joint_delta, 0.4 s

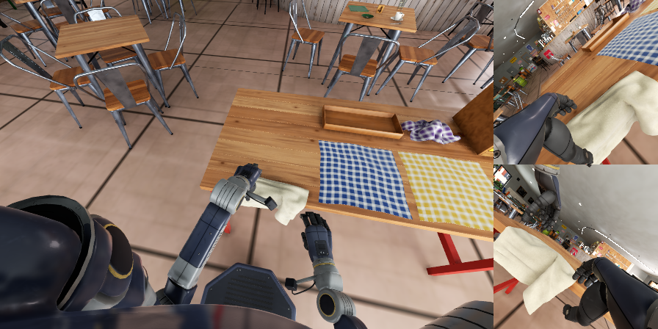R joints -30 -45 3 105 44 22 -35, 337 -143 13, 63 13 -76, 75 16 65, 50, tips 15 14 124, 21 79 125, 4 79 125, -13 80 121, -27 81 109. L joints 41 -10 -64 115 -17 -65 10, 425 57 76, 17 -3 -99, -97 17 -17, 85, tips 15 3 125, 21 -97 125, 4 -97 125, -13 -98 122, -28 -98 106. Torso joints 590. Base. Head 12 54. Camera 102 13 661, 57 12 -81, 20 -98 0

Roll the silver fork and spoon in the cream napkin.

R499500501500500500501501t500500500i500500500m500500500r500499500l500500500 L377789432407619345771507t500504500i499496500m500496500r500496500l500497498 E499500
